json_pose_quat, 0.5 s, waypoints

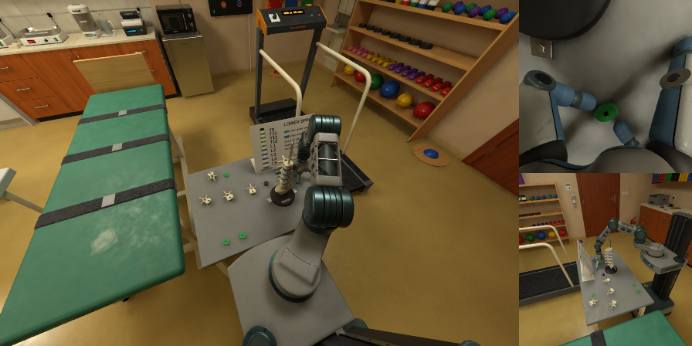R 532 -327 -9, 0 0 -100, 85 -53 0, 42, tips 0 -31 128, 127 0 135, 0 30 127, -127 0 135. Base. Head -22 52. Camera 9 136 857, 58 -23 -78, -37 -93 0
{"arm": {"position": [0.532, -0.327, -0.009], "rotation": [0.001, 0.874, 0.486, 0.000], "gripper": 0.042, "thumb": [0.000, -0.031, 0.128], "index": [0.127, 0.000, 0.135], "middle": [0.000, 0.030, 0.127], "ring": [-0.127, 0.000, 0.135]}, "base": [0.000, 0.000, 0.000], "head": [-0.380, 0.899]}

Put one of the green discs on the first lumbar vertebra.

{"arm": {"position": [0.532, -0.327, -0.014], "rotation": [-0.001, 0.874, 0.486, -0.001], "gripper": 0.029, "thumb": [0.000, -0.023, 0.127], "index": [0.123, 0.000, 0.138], "middle": [0.000, 0.023, 0.127], "ring": [-0.123, 0.000, 0.139]}}
